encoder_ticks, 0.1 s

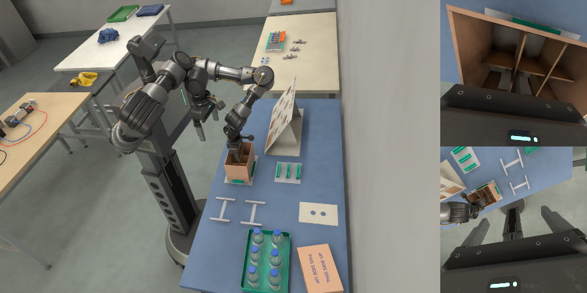R joints 134 21 -86 121 -83 45 -166, 368 -119 503, 0 0 -100, 0 -100 0, 110. L joints 84 12 -125 125 -63 -25 29, 329 132 65, 0 0 -100, 17 -99 0, 12. Torso joints 876. Base. Camera 870 -839 1222, -40 61 -69, 90 40 -17
3568,2285,1067,3426,1101,2556,165,110,3002,2180,631,3468,1336,1768,2374,12,876,0,0,2048

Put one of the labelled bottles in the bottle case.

3568,2285,1067,3426,1101,2556,165,110,3003,2180,631,3468,1336,1768,2374,17,876,0,0,2048
